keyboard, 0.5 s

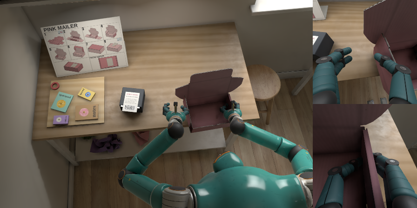R 351 1460 697, 3 62 78, 99 -13 7, 3, tips 0 -11 142, 12 10 146, -12 9 145. L 60 1346 632, 5 64 77, 100 0 -6, 53, tips 0 31 144, 12 -39 147, -12 -39 147. Base. Camera 2286, -2 90 44, 100 3 0

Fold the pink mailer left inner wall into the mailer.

R> x3 L> d36 f8 w15 k5 q3 z25 thumb 0 32 4 index 0 -11 1 middle 0 -10 1
